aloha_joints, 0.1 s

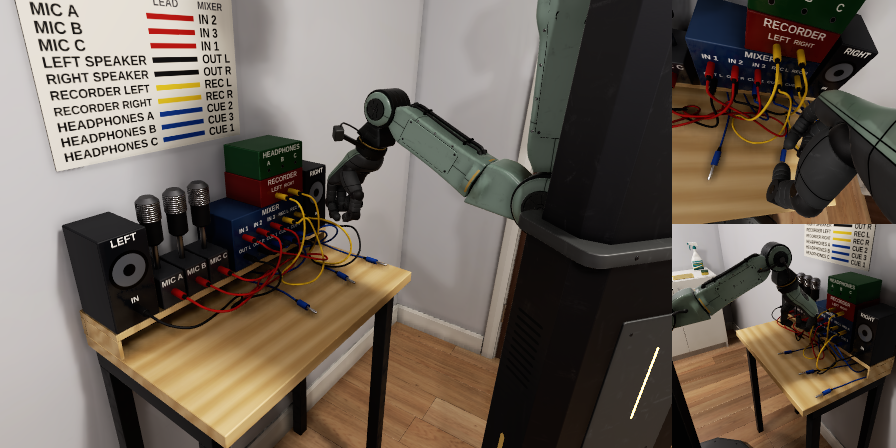R joints -31 -11 126 1 -92 24, 363 216 176, -31 12 -94, 94 19 -28, 11, tips 22 35 129, 23 78 131, 8 53 90, -13 48 80. Torso joints 789. Base. Camera -464 469 539, 88 -25 -39, -27 -96 2
[-0.543, -0.200, 2.197, 0.017, -1.605, 0.426, 0.10, 0.022, 0.035, 0.129, 0.023, 0.078, 0.131, 0.008, 0.053, 0.090, -0.013, 0.048, 0.080, 0.789, 0.000, 0.000, 0.000]

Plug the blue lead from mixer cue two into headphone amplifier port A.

[-0.500, -0.226, 2.162, 0.094, -1.551, 0.078, 0.10, 0.022, 0.034, 0.129, 0.023, 0.078, 0.131, 0.008, 0.053, 0.090, -0.013, 0.048, 0.080, 0.789, 0.000, 0.000, 0.000]
